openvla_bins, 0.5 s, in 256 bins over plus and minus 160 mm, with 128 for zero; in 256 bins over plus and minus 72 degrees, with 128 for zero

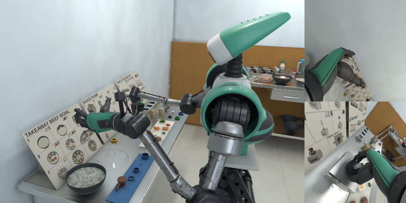R -111 94 1645, -4 93 35, 18 -34 92, 46, tips 14 16 124, 24 78 125, 6 77 125, -10 41 56, -22 41 51. L -208 16 875, -34 -42 84, 91 -36 19, 96, tips 15 12 123, 21 -106 124, 4 -106 125, -13 -107 122, -28 -104 102. Base. Camera 797, 1 -94 -35

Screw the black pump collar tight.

128 128 127 128 160 141 84 128 128 128 128 128 128 128 128 128 128 129 128 128 128 128 128 128 128 128 128 128 255 128 128 128 128 128 128 128 128 128 128 128 128 128 128 128 128 128 128
